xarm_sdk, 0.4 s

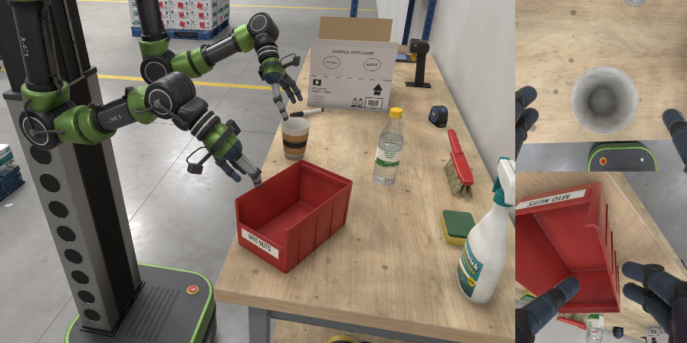R 480 -229 164, 37 34 -87, -79 61 -10, 41, tips 0 -30 146, 12 28 147, -12 28 147. L 513 178 161, 47 -5 -88, -10 -100 0, 122, tips 0 70 145, 12 -69 146, -12 -69 146. Camera 663 -957 642, -18 83 -53, 98 21 -1
right.set_servo_cartesian([480.4, -229.1, 164.3, -173.6, 29.4, -124.4])
right.set_gripper_position(277)
right.move_thumb(0.0, -29.8, 145.5)
right.move_index(11.5, 28.4, 146.5)
right.move_middle(-11.5, 28.4, 146.5)
left.set_servo_cartesian([512.7, 177.8, 160.9, 179.9, -28.1, -5.6])
left.set_gripper_position(822)
left.move_thumb(0.0, 69.9, 145.2)
left.move_index(11.5, -69.2, 146.4)
left.move_middle(-11.5, -69.2, 146.4)

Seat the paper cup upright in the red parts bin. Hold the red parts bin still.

right.set_servo_cartesian([475.4, -231.0, 162.0, -171.2, 25.5, -120.2])
right.set_gripper_position(281)
right.move_thumb(0.0, -30.0, 145.6)
right.move_index(11.5, 28.8, 146.6)
right.move_middle(-11.5, 28.8, 146.6)
left.set_servo_cartesian([512.9, 177.6, 160.9, 179.9, -28.1, -5.6])
left.move_index(11.5, -69.3, 146.3)
left.move_middle(-11.5, -69.3, 146.3)
